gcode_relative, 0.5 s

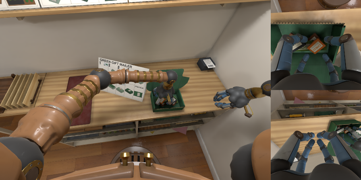R 485 -563 195, 22 28 -93, 56 75 36, 18, tips 0 -19 179, 18 0 178, 0 19 178, -19 0 179. L 565 -209 74, 0 0 -100, -78 63 0, 84, tips 0 52 179, 52 0 179, 0 -52 179, -52 0 179. Base. Head 1 57. Camera 106 -4 923, 54 1 -84, 2 -100 0

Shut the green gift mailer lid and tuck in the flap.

T1 G91 G1 X0.0 Y0.0 Z0.0 A0.0 B0.0 C0.0 S18.7
T2 G91 G1 X-19.5 Y16.8 Z57.4 A-1.0 B-1.4 C0.0 S84.0
